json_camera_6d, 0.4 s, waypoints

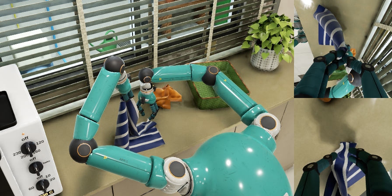R 1 84 1492, 2 79 62, 89 26 -36, 27, tips 0 -23 145, 12 22 147, -12 22 147. L -86 -11 1244, 12 42 90, -53 -74 42, 0, tips 0 5 144, 12 -5 147, -12 1 145. Base. Camera 1055, -1 -78 -62
{"right": {"position": [0.001, 0.084, 1.492], "rotation": [0.447, -0.556, 0.701, 0.895, 0.263, -0.361], "gripper": 0.027, "thumb": [0.000, -0.023, 0.145], "index": [0.012, 0.022, 0.147], "middle": [-0.012, 0.022, 0.147]}, "left": {"position": [-0.086, -0.011, 1.244], "rotation": [-0.838, 0.527, -0.140, -0.533, -0.736, 0.418], "gripper": 0.000, "thumb": [0.000, 0.005, 0.144], "index": [0.012, -0.005, 0.147], "middle": [-0.012, 0.001, 0.145]}, "base": [0.000, 0.000, 0.000]}

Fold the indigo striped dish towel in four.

{"right": {"position": [-0.005, 0.099, 1.507], "rotation": [0.568, -0.517, 0.641, 0.822, 0.320, -0.471], "gripper": 0.018, "thumb": [0.000, -0.020, 0.145], "index": [0.012, 0.018, 0.146], "middle": [-0.012, 0.017, 0.147]}, "left": {"position": [-0.085, -0.011, 1.244], "rotation": [-0.838, 0.527, -0.140, -0.533, -0.736, 0.418], "gripper": 0.000, "thumb": [0.000, -0.002, 0.140], "index": [0.012, 0.003, 0.143], "middle": [-0.012, 0.005, 0.143]}, "base": [0.000, 0.000, 0.000]}
